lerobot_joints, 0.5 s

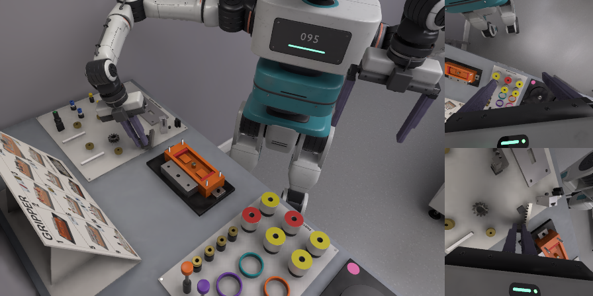R joints 71 83 -82 98 104 -81 -8, 368 -417 890, -10 28 -95, -33 89 30, 12. L joints 135 37 -107 99 -54 96 -121, 407 167 1174, 0 0 -100, 0 100 0, 128. Torso joints 386. Base. Camera 1012 -13 1613, -69 -15 -71, -29 95 8
{"right_j1.pos": 71.0, "right_j2.pos": 83.0, "right_j3.pos": -82.3, "right_j4.pos": 97.9, "right_j5.pos": 103.6, "right_j6.pos": -81.4, "right_j7.pos": -8.3, "right_grip.pos": 9, "left_j1.pos": 134.5, "left_j2.pos": 37.0, "left_j3.pos": -106.6, "left_j4.pos": 98.8, "left_j5.pos": -54.0, "left_j6.pos": 96.4, "left_j7.pos": -121.4, "left_grip.pos": 100, "t1.pos": 385.8, "forward.pos": 0.0, "left.pos": 0.0, "turn_left.pos": 0.0}

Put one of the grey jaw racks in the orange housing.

{"right_j1.pos": 71.7, "right_j2.pos": 83.3, "right_j3.pos": -81.5, "right_j4.pos": 98.2, "right_j5.pos": 104.0, "right_j6.pos": -82.8, "right_j7.pos": -8.0, "right_grip.pos": 0, "left_j1.pos": 134.5, "left_j2.pos": 37.0, "left_j3.pos": -106.6, "left_j4.pos": 98.8, "left_j5.pos": -54.0, "left_j6.pos": 96.4, "left_j7.pos": -121.4, "left_grip.pos": 100, "t1.pos": 385.9, "forward.pos": -0.2, "left.pos": 0.0, "turn_left.pos": 0.0}
